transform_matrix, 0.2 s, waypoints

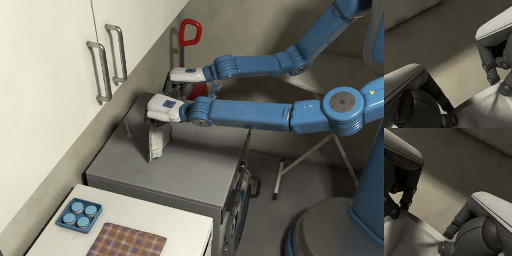R 770 -500 1058, 44 -17 -88, 69 -57 45, 0, tips 21 53 178, 24 73 178, 9 65 88, -14 62 79, -31 60 72. L 866 -410 1063, 17 -45 -87, -56 69 -47, 0, tips 21 -53 178, 23 -74 179, 9 -64 89, -14 -61 79, -31 -60 71. Camera 1300 740 2044, -35 -68 -64, -89 46 0
right matrix: 0.575 0.689 0.441 0.770 0.807 -0.567 -0.166 -0.500 0.136 0.451 -0.882 1.058; gripper: 0.000; thumb: 0.021 0.053 0.178; index: 0.024 0.073 0.178; middle: 0.009 0.065 0.088; ring: -0.014 0.062 0.079; little: -0.031 0.060 0.072
left matrix: -0.813 -0.556 0.172 0.866 -0.566 0.688 -0.454 -0.410 0.134 -0.467 -0.874 1.063; gripper: 0.000; thumb: 0.021 -0.053 0.178; index: 0.023 -0.074 0.179; middle: 0.009 -0.064 0.089; ring: -0.014 -0.061 0.079; little: -0.031 -0.060 0.071

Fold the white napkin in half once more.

right matrix: 0.576 0.686 0.446 0.772 0.806 -0.566 -0.170 -0.505 0.136 0.457 -0.879 1.056; thumb: 0.024 0.086 0.165; index: 0.029 0.042 0.164; ring: -0.015 0.061 0.079
left matrix: -0.807 -0.560 0.188 0.871 -0.577 0.677 -0.458 -0.412 0.129 -0.478 -0.869 1.057; gripper: 0.001; thumb: 0.025 -0.085 0.166; index: 0.030 -0.042 0.164; ring: -0.014 -0.062 0.079; little: -0.031 -0.059 0.071
